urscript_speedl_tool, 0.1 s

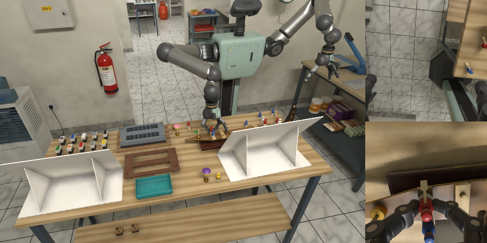R 129 759 984, 3 100 0, 99 -3 16, 10, tips 0 -15 144, 23 87 141, 0 13 146, -23 78 145. L 748 584 1200, 0 100 0, -98 0 -20, 126, tips 0 76 145, 23 -102 129, 0 -74 147, -23 -102 129. Base. Camera 850, -2 58 81, 100 3 0

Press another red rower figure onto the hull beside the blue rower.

speedl(in_tool([-0.003, -0.002, -0.021, 0.00, 0.00, 0.00]), a=5) # right
rq_move(254) # right
set_thumb([0.000, -0.053, 0.027]) # right
set_index([0.000, 0.000, 0.000]) # right
set_middle([0.000, 0.078, 0.049]) # right
set_ring([0.000, 0.000, 0.000]) # right
speedl(in_tool([0.000, 0.000, 0.000, 0.00, 0.00, 0.00]), a=5) # left
rq_move(0) # left
set_thumb([0.000, 0.000, 0.000]) # left
set_index([0.000, 0.000, 0.000]) # left
set_middle([0.000, 0.000, 0.000]) # left
set_ring([0.000, 0.000, 0.000]) # left
set_base([0.000, 0.000, 0.00])
